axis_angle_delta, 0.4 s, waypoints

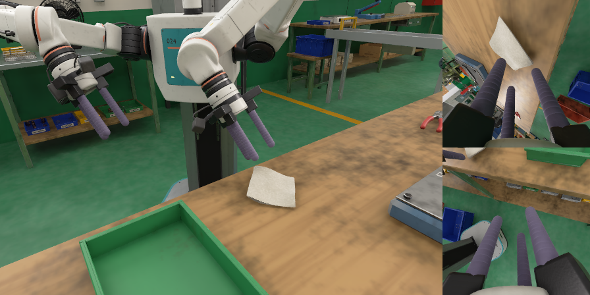R 617 -40 948, 14 55 -82, 94 18 28, 50. L 565 275 888, 23 56 -79, -47 -65 -60, 55. Camera 1143 314 1198, -87 -18 -46, -19 98 -3

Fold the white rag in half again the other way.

right position: 0.0 0.0 0.0
left position: 2.8 1.1 -0.6; rotation: -0.30 -0.14 0.94 17.2; gripper: 6.0
